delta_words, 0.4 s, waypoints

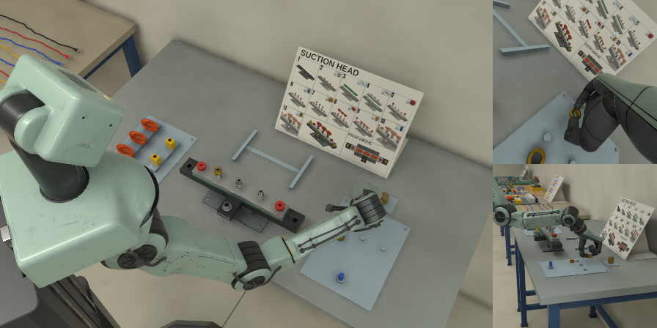R 291 1302 750, 0 100 0, 30 0 95, 8, tips 23 36 128, 24 74 131, 8 52 82, -13 49 73. Base. Camera 1326, -3 81 59, 100 4 0

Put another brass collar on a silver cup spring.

R left 49 up 69 away 7 cw 3 close 8t500506498i501493498m500501494r500502495 B500500500
